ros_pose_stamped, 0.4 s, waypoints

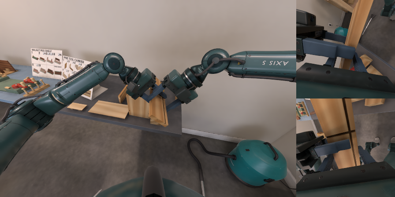R 409 -29 300, 0 67 -74, 0 -74 -67, 75. L 443 -28 291, -1 -72 -69, 0 69 -72, 45. Base. Head 2 39. Camera 115 3 558, 78 3 -63, 4 -100 0
right_pose: {position: {x: 0.4091, y: -0.0287, z: 0.3004}, orientation: {x: -0.933, y: -0.001, z: 0.000, w: 0.360}}
right_gripper: {position: 0.0746}
left_pose: {position: {x: 0.4434, y: -0.0279, z: 0.2915}, orientation: {x: -0.001, y: -0.920, z: 0.391, w: 0.003}}
left_gripper: {position: 0.0447}
base: {forward: 0.0000, left: 0.0000, turn_left: 0.000}
head: {pan: 0.036, tilt: 0.677}

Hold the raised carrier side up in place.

right_pose: {position: {x: 0.4092, y: -0.0290, z: 0.3006}, orientation: {x: -0.933, y: -0.001, z: -0.002, w: 0.360}}
right_gripper: {position: 0.0646}
left_pose: {position: {x: 0.4434, y: -0.0299, z: 0.2895}, orientation: {x: -0.001, y: -0.920, z: 0.392, w: 0.002}}
base: {forward: 0.0002, left: 0.0001, turn_left: 0.000}
